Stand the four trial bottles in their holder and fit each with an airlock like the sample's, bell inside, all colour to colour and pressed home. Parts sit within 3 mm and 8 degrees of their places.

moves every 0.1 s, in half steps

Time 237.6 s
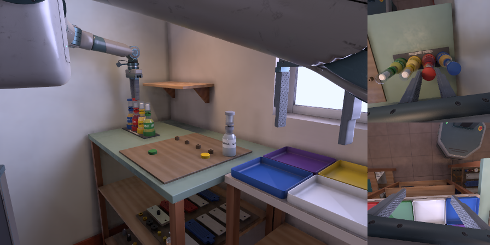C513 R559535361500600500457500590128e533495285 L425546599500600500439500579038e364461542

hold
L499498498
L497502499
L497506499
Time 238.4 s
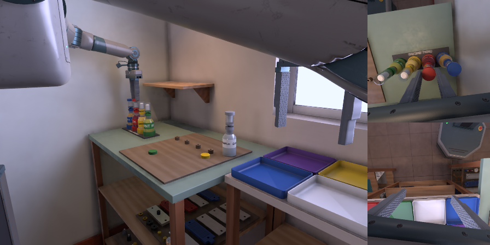C513 R559535361500600500457500590128e533495285 L424547599500600500439500579038e364461542

L500502496
L500506496
L500510496
L500510496
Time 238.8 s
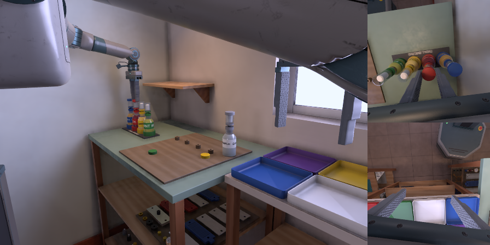C513 R559535361500600500457500590128e533495285 L425548599500600500439500579038e364461542

hold
hold
L498502496
L498498496
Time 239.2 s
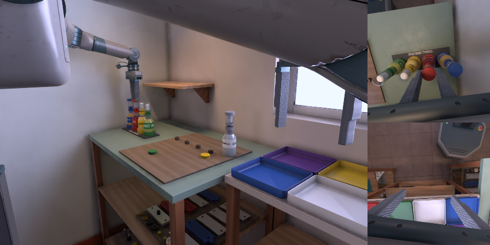C513 R559535361500600500457500590128e533495285 L425548599500600500439500579038e364461542

L499496498
L499492498
hold
hold
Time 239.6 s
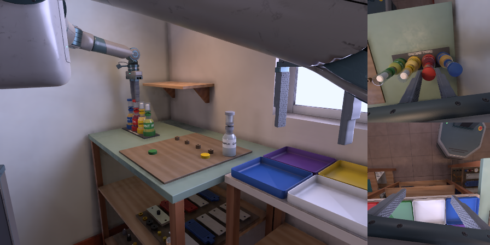C513 R559535361500600500457500590128e533495285 L425548599500600500439500579038e364461542

hold
L500494496
L500496496
L500498496
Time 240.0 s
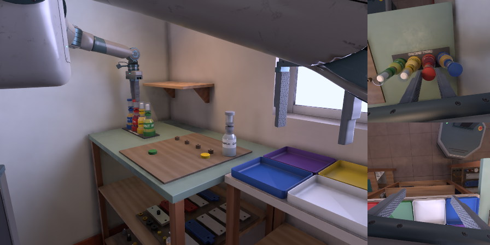C513 R559535361500600500457500590128e533495285 L425548599500600500439500579038e364461542

L500498496500500500517
hold
hold
hold
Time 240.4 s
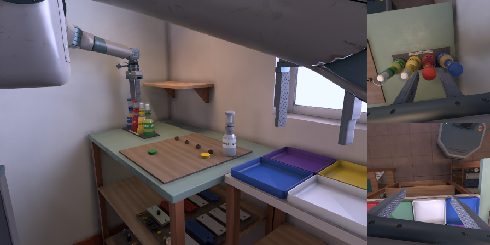C513 R559535361500600500457500590128e533495285 L425548599500600500439500579055e364461542

hold
hold
L501466493
L505436488
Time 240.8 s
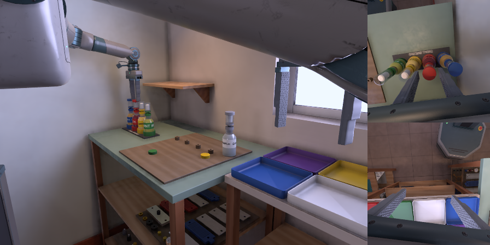C513 R559535361500600500457500590128e533495285 L425546599500600500439500579055e364461542

L519418472
L535418451
L551440431
L562462418
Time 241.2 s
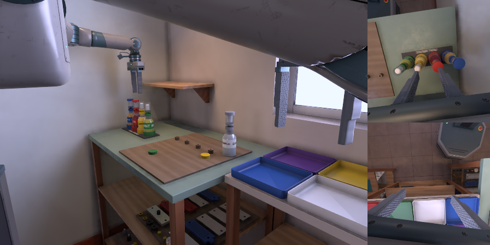C513 R558535361500600500457500590128e533495285 L431535591500600501439500579055e362459541

Re501500502 L571488404e519492506
L579504395
L583518389
L584528386499500498504
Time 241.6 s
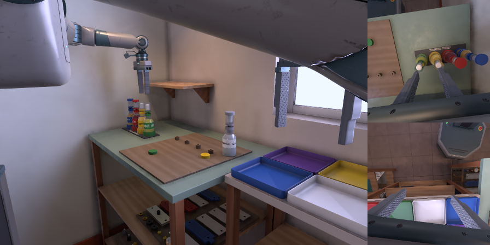C513 R559535361500600500457500590128e533495285 L444536575500600501439499579055e365458542

L583534381
L587536380
L583538381497500499497e569504514
L581540385
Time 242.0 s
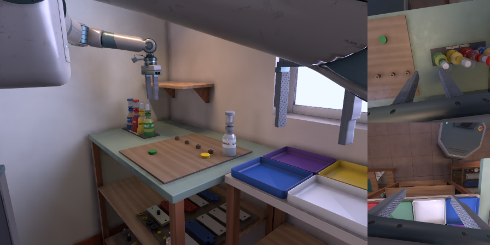C513 R559535361500600500457500590128e533495285 L457542556500600501439500579056e373460544

L579540391
L580540392
L580542392
L582544391
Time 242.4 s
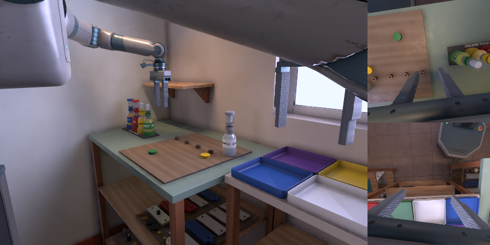C513 R559535361500600500457500590128e533495285 L471549539500600500439500579056e386461545

L582544391e608520498
L581544390500502500504e611518494
L579544391
L581546390
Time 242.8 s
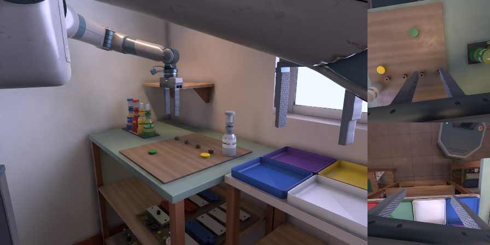C513 R559535361500600500457500590128e533495285 L484557522500600500439499579060e404465545

L583546389499500498497
L584546388
L583544389e625532461
L582546391
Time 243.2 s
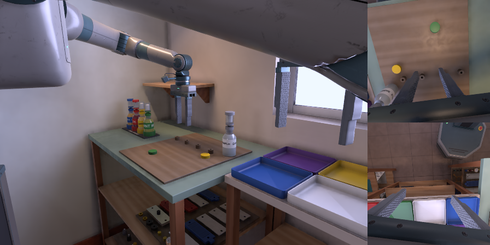C513 R559535361500600500457500590128e533495285 L496564507500600500439500579057e423470540

L580548392
L579550395
L579558398500500500504
L577564403
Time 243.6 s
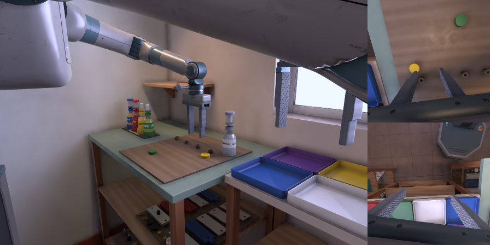C513 R559535361500600500457500590128e533495285 L510572490500600500439500579061e441477532

L562570421
L544564442501500497497e560546447
L523546467e535526467
Le517516481
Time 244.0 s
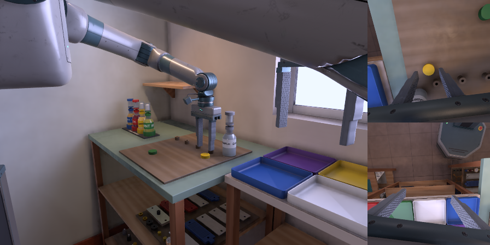C513 R559535361500600500457500590128e533495285 L518583479499600500439499579058e453484523

hold
hold
hold
hold
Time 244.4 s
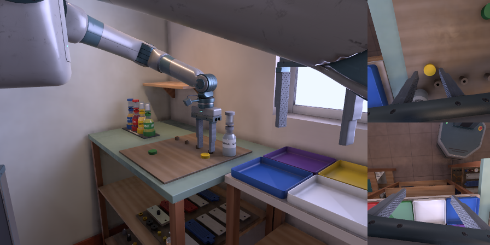C513 R559535361500600500457500590128e533495285 L519584478500600500439500579058e453485522

hold
hold
hold
L495500503
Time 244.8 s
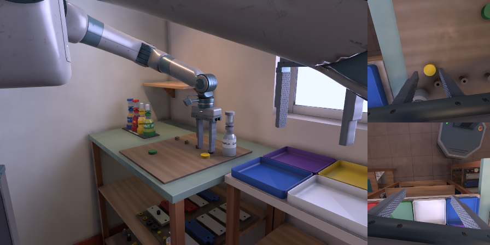C513 R559535361500600500457500590128e533495284 L519584478500600500439500579058e453485522

hold
hold
L496498502
hold
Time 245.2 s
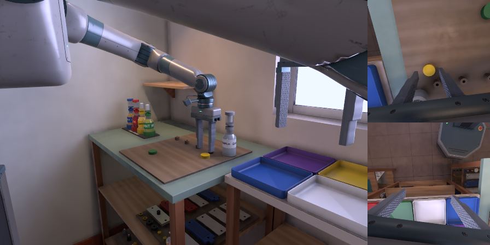C513 R559535361500600500457500590128e533495285 L518584479500600500439500579058e453485522

hold
hold
L497516499
L497532499
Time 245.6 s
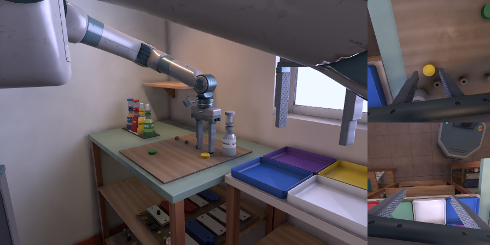C513 R559535361500600500457500590128e533495285 L518585479500600500439500579058e453485522

L495542498
L495540498
L496526500
hold
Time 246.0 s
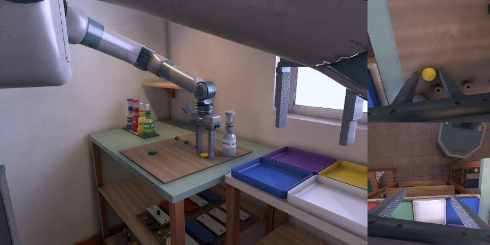C513 R559535361500600500457500590128e533495285 L518591479500600500439500579058e453489521

hold
hold
L497498499500500500477
hold
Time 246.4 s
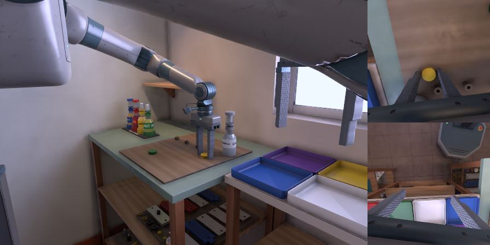C513 R559535361500600500457500590128e533495285 L518592479500600500439500579038e453489521

hold
hold
hold
hold
